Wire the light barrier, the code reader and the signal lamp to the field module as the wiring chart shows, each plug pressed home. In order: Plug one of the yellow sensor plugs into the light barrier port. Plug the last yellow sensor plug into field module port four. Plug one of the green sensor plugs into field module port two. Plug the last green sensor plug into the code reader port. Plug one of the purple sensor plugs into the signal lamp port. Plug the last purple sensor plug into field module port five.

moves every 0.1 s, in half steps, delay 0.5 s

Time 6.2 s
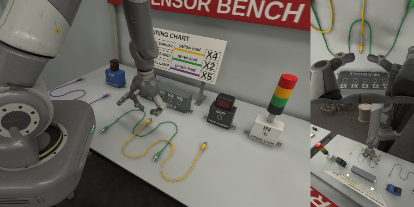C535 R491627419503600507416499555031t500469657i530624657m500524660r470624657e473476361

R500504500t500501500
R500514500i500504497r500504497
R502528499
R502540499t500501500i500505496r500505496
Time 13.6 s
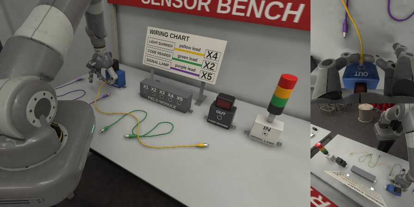C535 R435633494505600506417500556006t500483657i530594677m500513660r470594676e448507410

R512498516
R514498520
R515498519
R510500513
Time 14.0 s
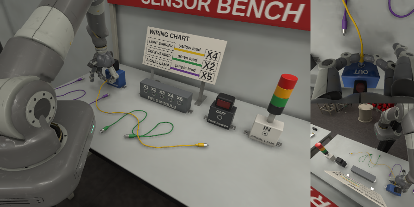C535 R436633495504600506417500556006t500483657i530594677m500513660r470594676e448508411

R505498504
R501498497
R499498498
R499498498
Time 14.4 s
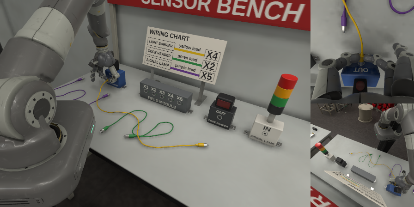C535 R437633497504600506417500556006t500483657i530594677m500513660r470594676e448510412

hold
hold
hold
hold
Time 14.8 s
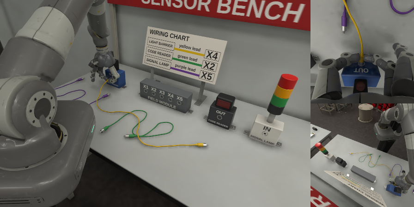C535 R437633497505600507417500556006t500483657i530594677m500513660r470594676e448509411

Rt500510494m500482489
Rt500504498m500493497
Rt500499500m500501500
Rt500498500m500502500
Rt500497500m500503500
Rt500496500m500503500
Rt500491501i500515492m500509499r500513493
Rt500493500i500520489m500508500r500522488
Rt500496500i500524485m500505500r500520489
Ri500516489r500514491
R502498499t500501500i500511491r500511492
